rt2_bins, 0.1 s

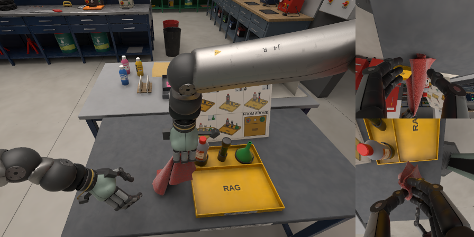R 448 27 215, 0 0 -100, -98 -18 1, 2, tips 0 -21 144, 23 -6 144, 0 -1 146, -23 -6 144. L 378 195 108, 27 -56 -79, 90 43 0, 52, tips 0 36 145, 23 -34 146, 0 -34 147, -23 -34 147. Base. Camera 137 11 678, 72 8 -68, 11 -99 0

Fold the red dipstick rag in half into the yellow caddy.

0 128 131 138 128 128 128 255 128 128 128 128 128 128 128 128 128 128 128 128 128 128 128 128 128 128 151 128 128 128 128 128 128 128 128 128 128 128 128 128 128 128
